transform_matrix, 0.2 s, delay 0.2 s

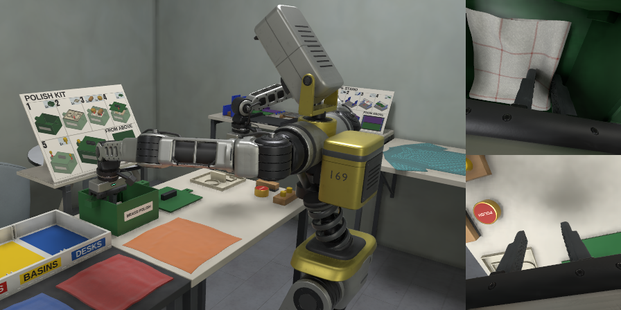R 393 -173 148, 0 1 -100, 0 100 1, 50. L 613 234 34, 6 0 -100, 0 100 0, 23. Base. Camera -426 1092 610, 54 -80 -27, -82 -57 4
right matrix: -1.000 0.002 0.000 0.393 0.002 1.000 0.009 -0.173 0.000 0.009 -1.000 0.148; gripper: 0.050
left matrix: -0.998 0.001 0.058 0.613 0.001 1.000 0.001 0.234 -0.058 0.001 -0.998 0.034; gripper: 0.023
base: 0.000 0.000 0.000

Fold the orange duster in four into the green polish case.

right matrix: -1.000 0.002 -0.001 0.393 0.002 1.000 0.009 -0.173 0.001 0.009 -1.000 0.148
left matrix: -0.998 0.001 0.057 0.614 0.001 1.000 0.000 0.236 -0.057 0.000 -0.998 0.053
